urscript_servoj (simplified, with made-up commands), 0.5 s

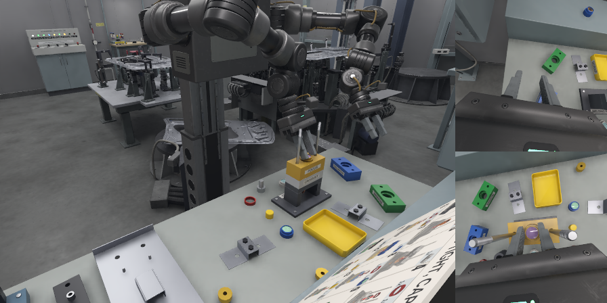R joints 98 5 -119 109 -66 -31 10, 535 -75 166, 50 4 -87, 7 -100 0, 28. L joints 89 46 -121 116 -24 -47 -54, 583 242 156, 69 -13 -71, -18 -98 0, 37. Torso joints 893. Base. Camera 953 -681 528, -71 54 -45, 61 79 -2
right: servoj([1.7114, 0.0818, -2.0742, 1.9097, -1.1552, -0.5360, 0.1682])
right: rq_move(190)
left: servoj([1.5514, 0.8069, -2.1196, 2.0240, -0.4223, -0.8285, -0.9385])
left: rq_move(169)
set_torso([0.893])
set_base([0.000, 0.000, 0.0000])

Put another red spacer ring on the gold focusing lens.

right: servoj([1.7095, 0.0810, -2.0748, 1.9071, -1.1543, -0.5354, 0.1664])
right: rq_move(154)
